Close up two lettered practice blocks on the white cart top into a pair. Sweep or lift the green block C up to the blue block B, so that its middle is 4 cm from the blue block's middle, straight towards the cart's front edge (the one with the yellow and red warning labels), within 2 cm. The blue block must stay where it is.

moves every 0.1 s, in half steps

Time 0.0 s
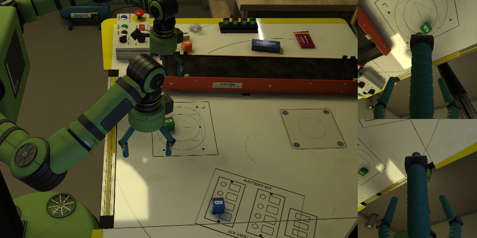C545 R488698422500600500507500400102e436671385 L495718518500600500507500400102e445673565

R500500500500500500478
R499500503 L497500504
R500502504 L497500511
R500504513e498494501 L494500523
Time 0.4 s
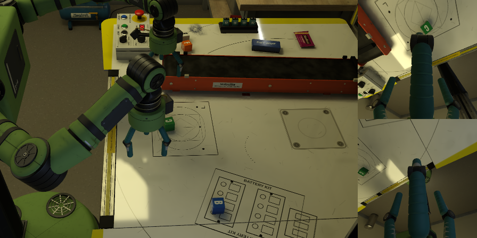C545 R488698422500600500507500400080e437671385 L495718519500600500507500400102e445673566

R501506522502502499500e499488503 L492498536
R500508534501504497500e500486504 L487496552
R500510543e502482508 L480494565
R503514553501504497500e505478513 L475494577
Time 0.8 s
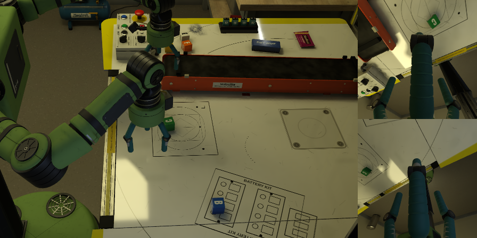C545 R488699428501600500506500400080e437669386 L492717528500600500507500400102e442673573

R507516560503506496500e510476519 L475496586
R509520568502506495500e515482524 L476496592
R509524577502508495500 L475494597
R507526587503506494500 L475494597
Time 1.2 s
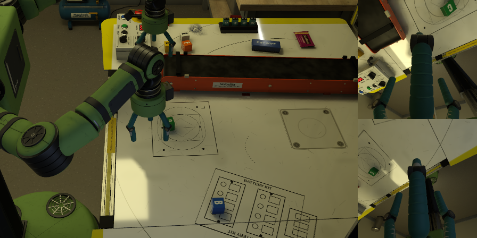C545 R489703440504600501501501400080e439665390 L487716544500600500507500400102e435673586

R508528593504508495500 L475496595
R509528595503508494500 L477496589
R512534595503508494500 L477496580
R511538598503510494500 L478496573
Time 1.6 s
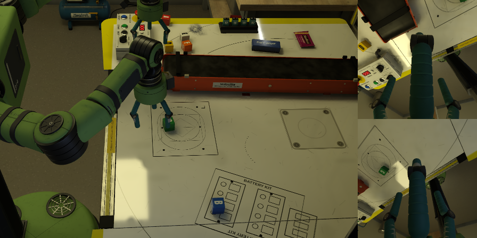C545 R490708457508600503497503400080e445666399 L483715560500600500507500400102e427675596

R509542599503510494500 L481496562
R508544600503510494500 L485496549
R507548598505508493500 L492498532
R508548596505508493500 L495498516
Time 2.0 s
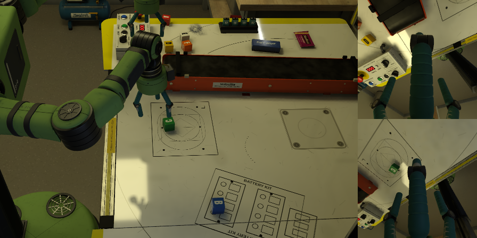C545 R491716475511599504491505401080e451668410 L480715568500600500507500400102e421675601

R512550591505510493500
R513552588503510494500e522516567
R512554587503508494500e520514571
R510556578503508494500e516518564
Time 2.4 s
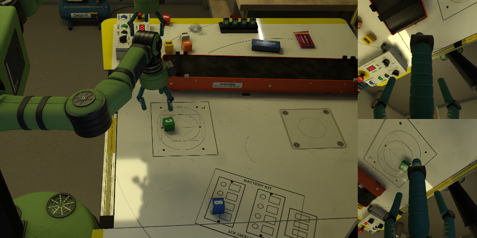C545 R493726491515599505485508401080e455671422 L480715568500600500507500400102e421675601

R511556569502508492500
R512558557503508494500
R512560548503506494500
R512558536
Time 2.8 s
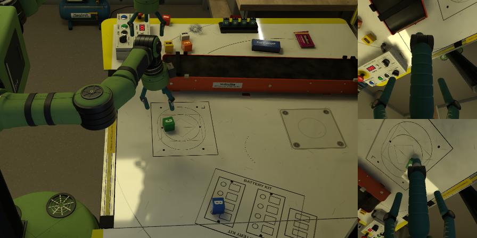C545 R495736501519598506481510402080e457676432 L480715568500600500507500400102e421675601

R512554527503504496500
R512546519503504496500
R511538512503504496500
R508528507
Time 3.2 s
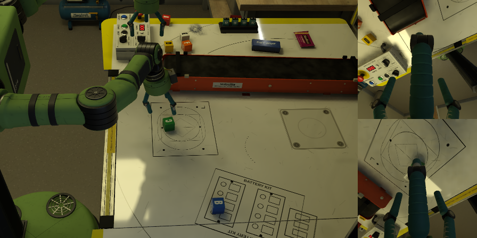C545 R497743504521598507479511403080e458681436 L480715568500600500507500400102e421675601

R506520503501502497500
R504510503
hold
hold
R500502500
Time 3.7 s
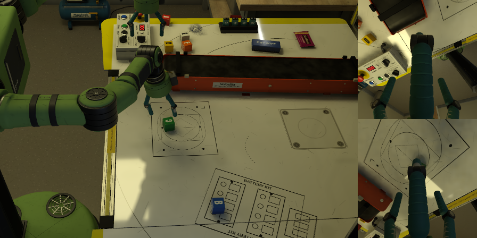C545 R498746505522597507478512403080e458682437 L480715568500600500507500400102e421675601

R500504500
R502508499
R503516501
R505524502
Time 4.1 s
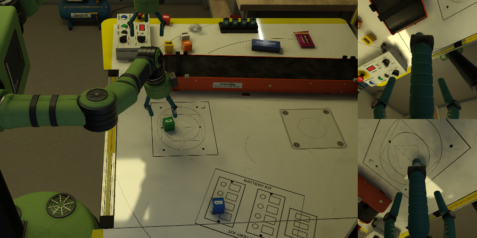C545 R498747505522597507479512403080e458683437 L480715568500600500507500400102e421675601

R506532503
R509536504
R508542502
R510544502
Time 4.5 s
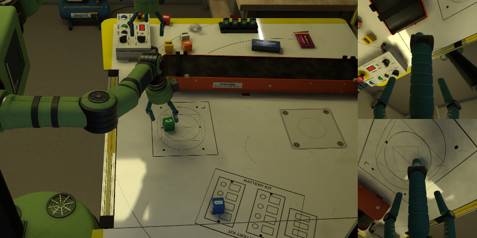C545 R499755505522597507478512403080e458687439 L480715568500600500507500400102e421675601

R510544502
R511540503
R508536502
R507530501
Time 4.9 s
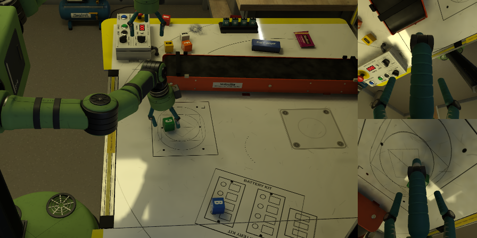C545 R501762506522597507478512403080e457691441 L480715568500600500507500400102e421675601

R504524503
R504516503
hold
hold
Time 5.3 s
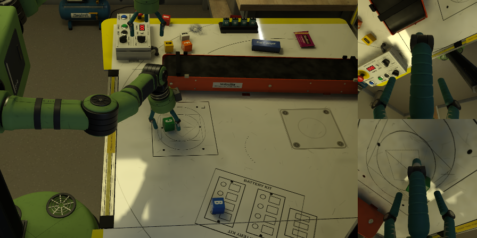C545 R502764506522597507479512403080e457693442 L480715568500600500507500400102e421675601

hold
R500500500500500500460
R500500500500500500460
R500500500500500500460
R500500500500500500464
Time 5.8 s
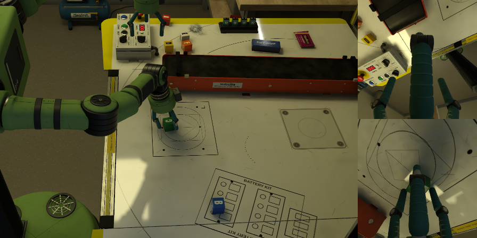C545 R502764506522597507479512403044e457693442 L480715568500600500507500400102e421675601

hold
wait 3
R500498500
R500494500
R499486498500502500500
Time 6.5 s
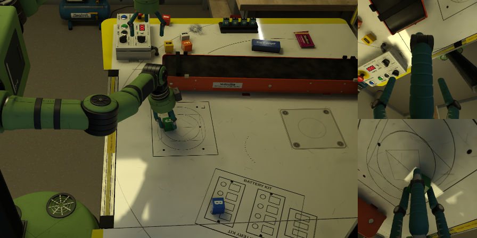C545 R502764506522597507479512403041e457693442 L480715568500600500507500400102e421675601

R500476496
R499468489500502500500
R500460482500502500500
R502458470500504500500
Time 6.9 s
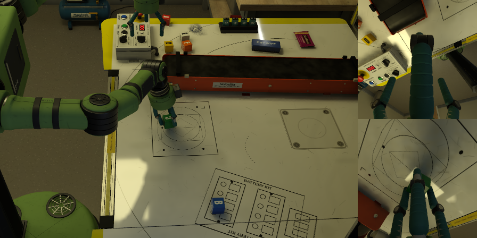C545 R502758504522597507477512403041e458690440 L480715568500600500507500400102e421675601

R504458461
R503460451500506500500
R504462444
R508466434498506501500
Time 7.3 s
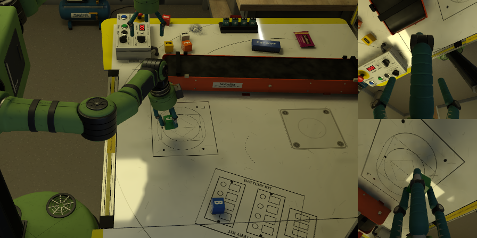C545 R502752497523597506475512404041e458685432 L480715568500600500507500400102e421675601

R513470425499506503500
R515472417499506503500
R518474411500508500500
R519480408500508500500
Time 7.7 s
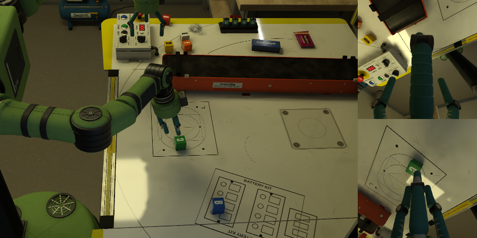C545 R505747483522597505471512405032e456683421 L480715568500600500507500400102e421675601

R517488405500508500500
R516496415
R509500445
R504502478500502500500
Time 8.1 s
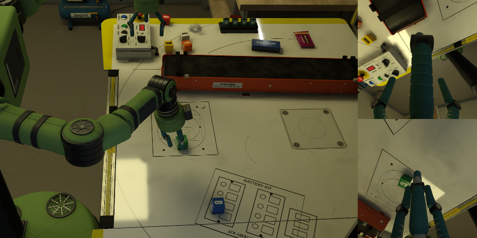C545 R508745467522597505468512406032e453682410 L480715568500600500507500400102e421675601

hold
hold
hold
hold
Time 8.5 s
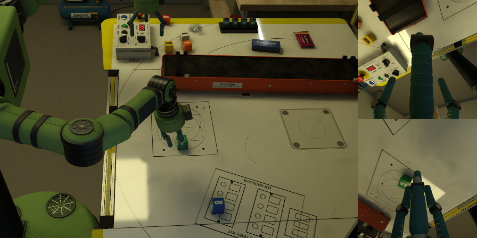C545 R508745468522597504467512406032e453682410 L480715568500600500507500400102e421675601

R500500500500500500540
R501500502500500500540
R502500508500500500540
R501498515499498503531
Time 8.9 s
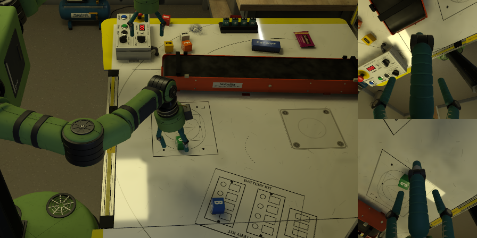C545 R508745468522597504467512406077e453682410 L480715568500600500507500400102e421675601

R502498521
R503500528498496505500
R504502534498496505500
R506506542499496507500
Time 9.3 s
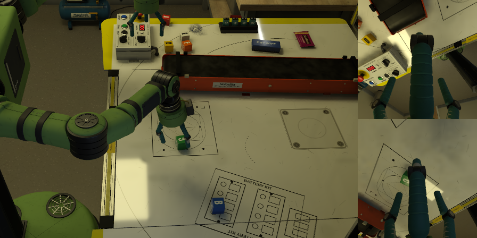C545 R509745473519598504469510405080e455682415 L480715568500600500507500400102e421675601

R507510548499496507500
R507518548498494508500
R505528543498494508500
R502540533498494508500
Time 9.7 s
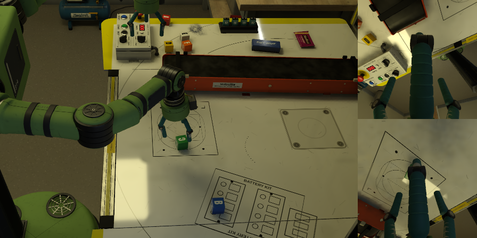C545 R510749481514599503471507404080e457684425 L480715568500600500507500400102e421675601

R501550524498494508500
R500554513498494508500
R501554506499494507500
R501550502
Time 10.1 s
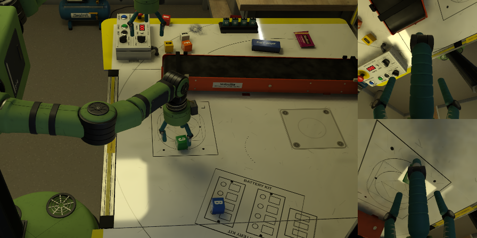C545 R510758484509600502475505403080e458689432 L480715568500600500507500400102e421675601

R501544502
R499536503
R498528501
R500522500
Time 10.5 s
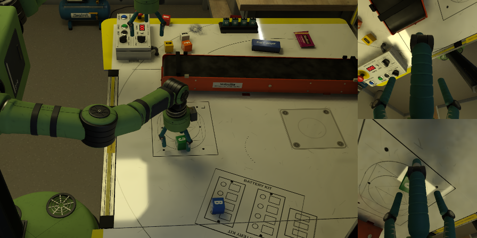C545 R510764484508600503475505403080e457693433 L480715568500600500507500400102e421675601

R500514500
R501508502
hold
hold
hold
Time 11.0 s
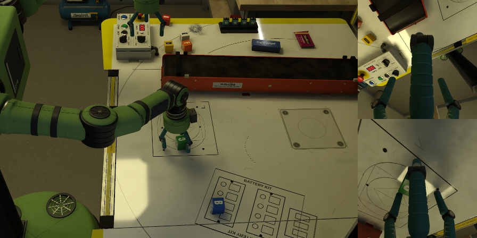C545 R510766484509600503475505403080e457694434 L480715568500600500507500400102e421675601

R500500500498500501460
R500500500498500501460
R500500500500500500460
R500500500500500500465
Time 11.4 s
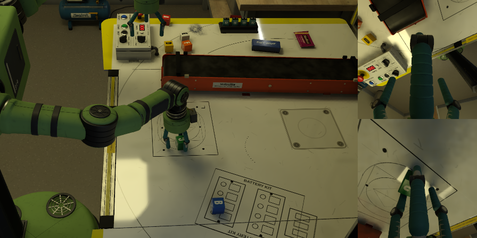C545 R510766484508600502475504403042e457694434 L480715568500600500507500400102e421675601

hold
hold
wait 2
R499498498
R501494497
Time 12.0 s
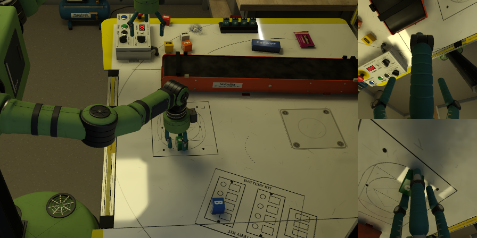C545 R510766484508600502475504403041e457694434 L480715568500600500507500400102e421675601

R502490495
R502488490500502500500
R501488484
R501488477500504500500
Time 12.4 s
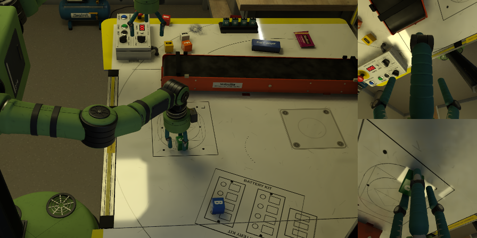C545 R510765483508600502474504403041e457693433 L480715568500600500507500400102e421675601

R503488471
R503490467500504500500
R504490461500504500500
R504492457500504500500
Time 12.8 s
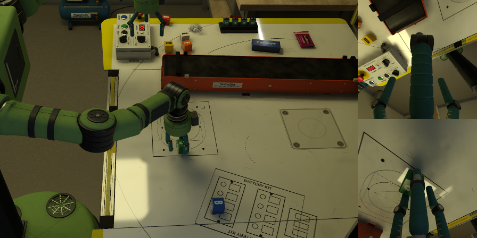C545 R510762477508600502472504404041e457692428 L480715568500600500507500400102e421675601

R505494450500506500500
R504496448500506500500
R504496444500506500500
R504496439500506500500
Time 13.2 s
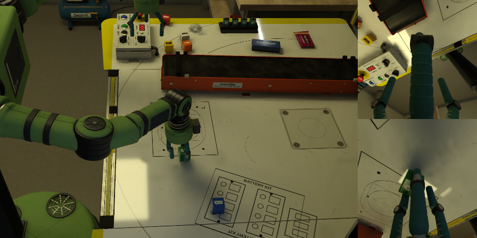C545 R511762468509600502469504405041e456691421 L480715568500600500507500400102e421675601

R505496436500506500500
R505496436500506500500
R507498435500506500500
R509498436500506500500
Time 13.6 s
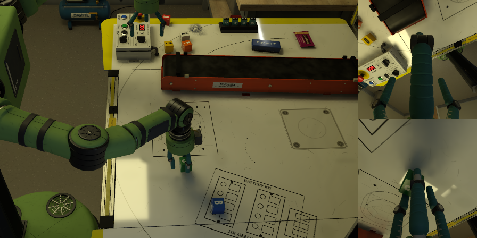C545 R512761457509600502466504406041e454691413 L480715568500600500507500400102e421675601

R513500434500506500500
R514502436500506500500
R514504436500506500500
R512502442500506500500
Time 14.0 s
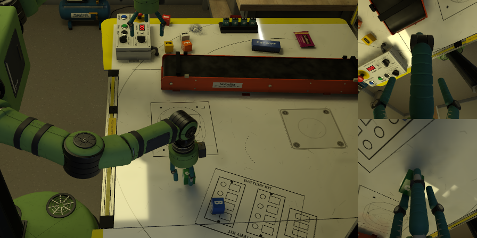C545 R515761446509600501462505408041e452691408 L480715568500600500507500400102e421675601

R512502442500506500500
R510504447500506500500
R511506449498506501500
R511504453500506500500
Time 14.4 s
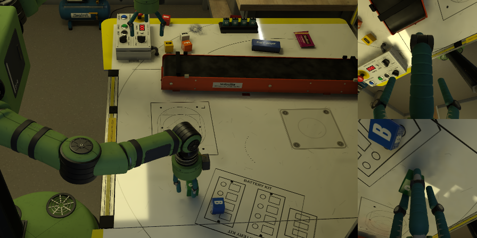C545 R517762436509600501459505409041e451692405 L480715568500600500507500400102e421675601

R513504457
R512504459499504498500
R513504464
R511502469
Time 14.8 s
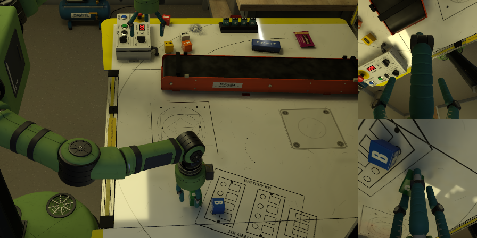C545 R519763429509600501456504410041e450692404 L480715568500600500507500400102e421675601

R511500478500500500500
R509500484
R509502491
R508502494
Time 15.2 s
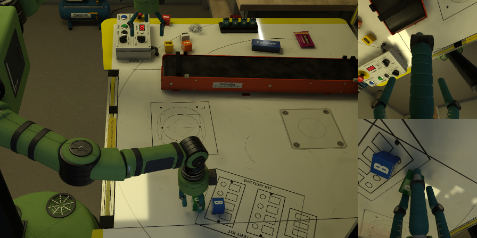C545 R521763425509600501456504410041e451693404 L480715568500600500507500400102e421675601

hold
hold
R499500498
hold
hold
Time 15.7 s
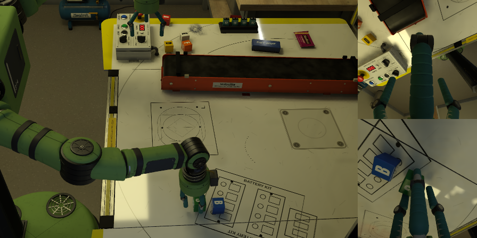C545 R522763425509600501456504410041e451693405 L480715568500600500507500400102e421675601

hold
R501500502
R503500501
R510502502
R513504500
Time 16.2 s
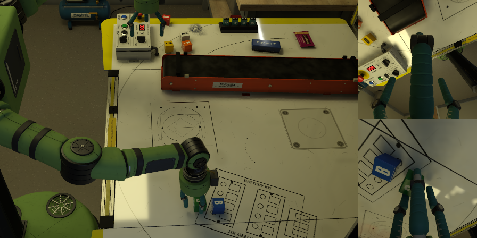C545 R522763425509600501456504410041e451693406 L480715568500600500507500400102e421675601

R517506502
R514508501
R512510501
R509512500
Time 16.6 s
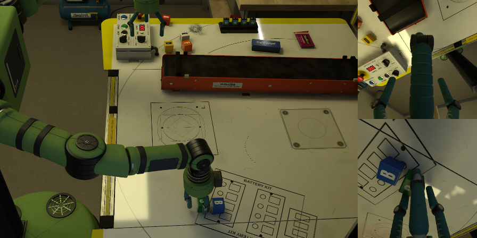C545 R525764425509600501456504410041e453694410 L480715568500600500507500400102e421675601

R504510498
R502506499
hold
hold
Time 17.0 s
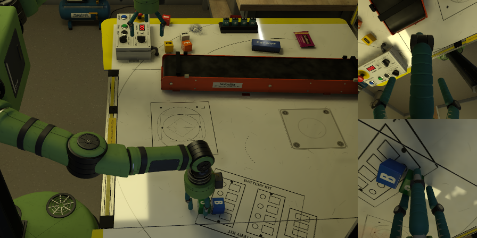C545 R525766425509600501456504410041e453695412 L480715568500600500507500400102e421675601

R500500500
hold
hold
R500500500500500500539
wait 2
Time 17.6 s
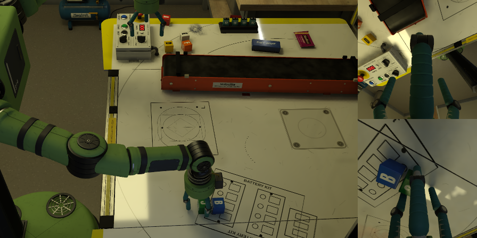C545 R526766425509600501456504410064e453695412 L480715568500600500507500400102e421675601

hold
hold
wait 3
R500496500
R499488498
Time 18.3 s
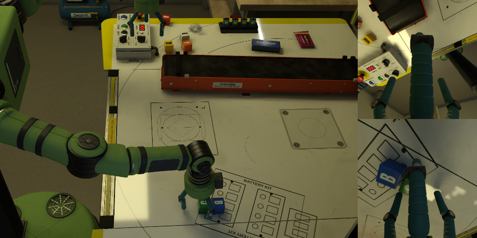C545 R525766425509600501456504410080e453695412 L480715568500600500507500400102e421675601

R497478499
R497468499
R496458500
R493450499
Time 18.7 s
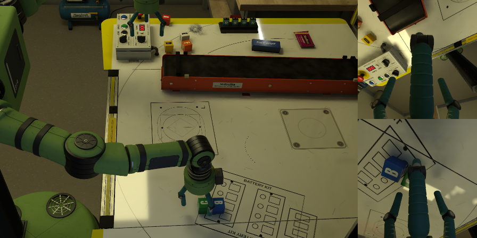C545 R525760425509600501456504410080e453693409 L480715568500600500507500400102e421675601

R487440500
R483436502
R478430501
R475430500
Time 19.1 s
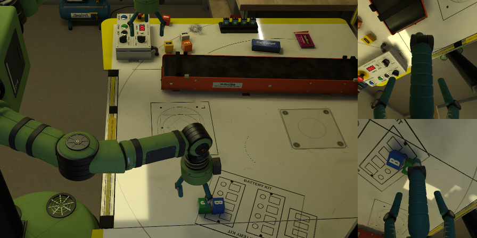C545 R522748425509600500456504410080e451687404 L480715568500600500507500400102e421675601

R470432498
R466436495
R464444496e477464465
R465450498e480468470
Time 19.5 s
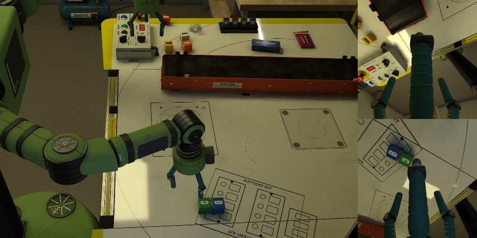C545 R516737424510600500457505410080e447681397 L480715568500600500507500400102e421675601

R468458499
R472466499
R478476498
R486484499
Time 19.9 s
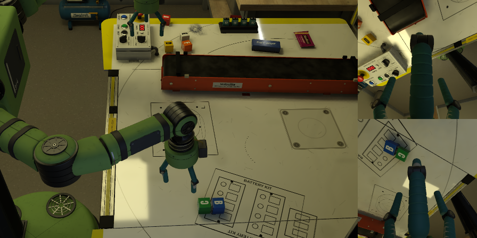C545 R512732424509600500456505410080e444677392 L480715568500600500507500400102e421675601

R493492499
hold
hold
hold
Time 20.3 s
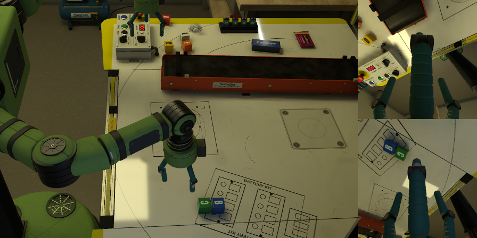C545 R511731424509600501456504410080e443677392 L480715568500600500507500400102e421675601

hold
hold
hold
hold
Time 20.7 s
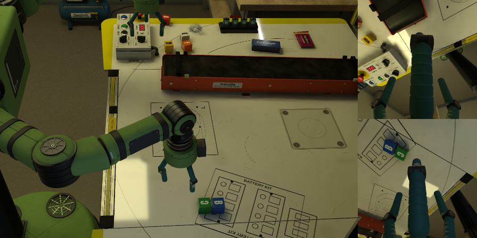C545 R511731424509600501456504410080e443677392 L480715568500600500507500400102e421675601

hold
